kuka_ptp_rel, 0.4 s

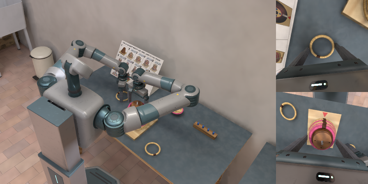R joints 99 37 -96 131 -85 85 102, 447 -135 160, 0 0 -100, 15 99 0, 128. L joints 91 24 -110 97 -92 70 8, 602 95 13, 0 0 -100, -90 -43 0, 112. Torso joints 679. Base. Camera -625 -791 1410, 64 39 -67, 55 -83 4

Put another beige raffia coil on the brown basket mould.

R: PTP_REL {A1 1.44, A2 6.20, A3 1.86, A4 -7.12, A5 2.79, A6 3.57, A7 -17.63}
R: GRIP(88.0)
L: PTP_REL {A1 0.17, A2 0.02, A3 0.14, A4 -0.11, A5 0.23, A6 0.22, A7 -0.11}
L: GRIP(101.6)
